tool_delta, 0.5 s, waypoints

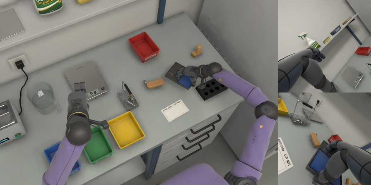R 286 1297 799, -3 100 3, -81 -4 58, 67, tips 17 -1 106, 26 81 106, 7 82 106. L -161 934 487, -9 89 44, 18 45 -88, 83, tips 16 11 104, 26 -92 107, 7 -92 107. Camera 1393, 3 87 49, 100 -4 0

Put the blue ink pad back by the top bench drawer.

R465533517500498530485t501528499i500480498m500488500 L500500500t500500500i500500500m500500500
